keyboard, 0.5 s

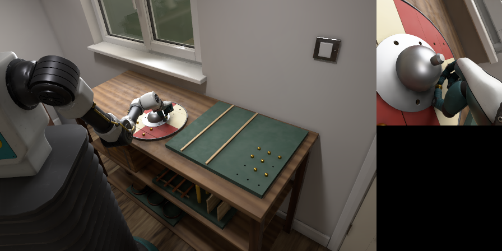R -200 798 1127, 24 97 3, 10 -5 99, 3, tips 18 33 107, 19 57 109, 7 45 63, -10 43 56, -22 42 51. Base. Camera 814, -6 60 79, 99 11 0

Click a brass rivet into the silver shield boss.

> d1 r16 s1 z10 thumb 1 -11 3 index -2 17 5 middle 0 -1 3 ring 0 0 1 little 0 0 2
